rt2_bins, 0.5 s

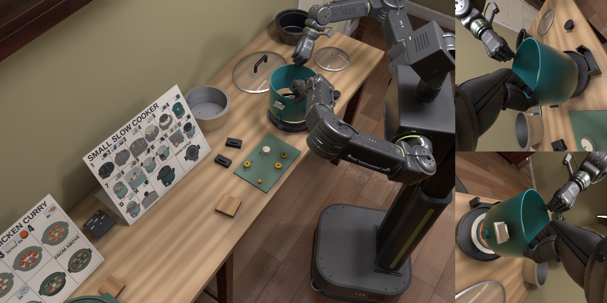R 449 -278 207, 43 4 -90, -7 100 0, 0, tips 13 34 104, 14 44 105, 5 38 53, -8 36 47, -18 35 43. L 434 -95 206, 42 4 -91, -7 100 1, 0, tips 13 -35 104, 14 -45 105, 5 -38 53, -9 -36 47, -18 -35 43. Base. Camera 450 1057 1399, 12 -59 -80, -98 -19 0

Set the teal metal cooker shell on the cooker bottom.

0 127 123 117 128 128 128 254 128 128 128 128 128 128 128 128 128 128 128 128 128 128 128 126 123 117 127 128 129 255 128 128 128 128 128 128 128 128 128 128 128 128 128 128 128 128 128 128
